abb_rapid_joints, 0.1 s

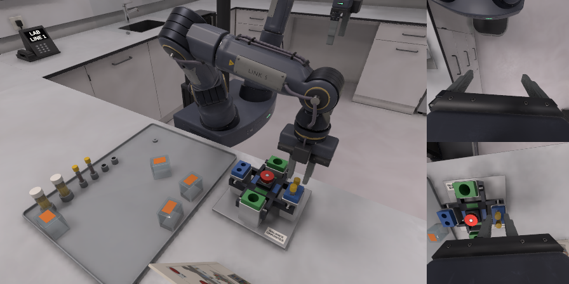R joints 46 28 48 84 -42 79 92, 477 -374 1039, 0 0 -100, 100 9 0, 26. L joints -45 7 -13 85 -15 98 32, 356 125 1226, 0 0 -100, 0 100 0, 110. Torso joints 530. Base. Camera 584 -817 1471, -50 60 -62, 78 63 -2
T_ROB_R: MoveAbsJ [46.2,28.2,48.2,83.7,-41.6,79.2,92.4], vmax, fine, tool0;
T_ROB_R: g_MoveTo 26.4;
T_ROB_L: MoveAbsJ [-45.1,7.4,-12.8,85.5,-15.4,98.0,31.6], vmax, fine, tool0;
T_ROB_L: g_MoveTo 110.0;
Set_torso [529.6];
Set_base [0.0,0.0,0.0];

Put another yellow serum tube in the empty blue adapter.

T_ROB_R: MoveAbsJ [50.6,23.8,50.7,84.5,-38.8,81.2,89.2], vmax, fine, tool0;
T_ROB_R: g_MoveTo 29.4;
T_ROB_L: MoveAbsJ [-45.1,7.4,-12.7,85.7,-15.4,97.9,31.6], vmax, fine, tool0;
Set_base [-0.1,-0.1,0.0];
